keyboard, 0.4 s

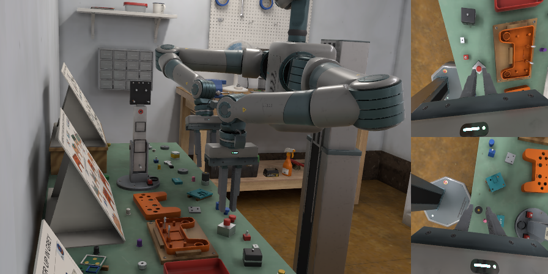R 27 426 1444, 9 95 -31, -96 0 -29, 39. L 82 425 1062, 0 100 0, -96 0 -29, 18. Base. Camera 503, 1 22 97, 100 -6 0

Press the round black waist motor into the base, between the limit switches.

R> d1 f33 w1
